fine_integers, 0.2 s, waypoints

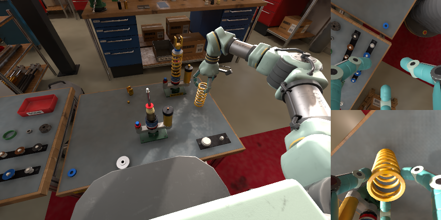R 600 -347 889, 0 0 -100, -34 94 0, 53, tips 0 -33 146, 30 17 146, -31 17 146. L 334 378 1130, 0 0 -100, -49 -87 0, 52, tips 0 34 147, 29 -17 147, -29 -17 146. Base. Head -13 50. Camera 101 -18 1365, 62 -15 -77, -23 -97 0
59991,-34657,88899,5450,-30935,-44,5273,0,-3344,14625,2993,1659,14597,-3103,1711,14634,33421,37770,113024,30360,-8023,36,5167,0,3407,14677,2928,-1664,14662,-2915,-1700,14634,0,0,0,-2310,8716

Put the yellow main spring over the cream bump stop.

59319,-31813,95513,5460,-30931,-35,3781,0,-2505,14379,1774,1055,14173,-1788,1006,14194,33380,37799,113022,30349,-8021,54,5155,0,3415,14675,2941,-1663,14657,-2929,-1699,14631,1,3,3,-2306,8716
